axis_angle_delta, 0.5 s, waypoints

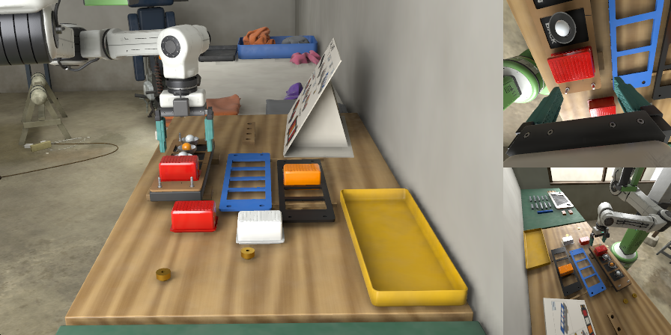R 535 248 131, 1 0 -100, 98 18 0, 94. Base. Camera 937 -939 533, -20 92 -35, 98 20 -3

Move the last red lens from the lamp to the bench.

position: -3.0 2.7 -1.8; rotation: 0.56 0.82 0.10 0.1
base: 0.0 0.0 0.0
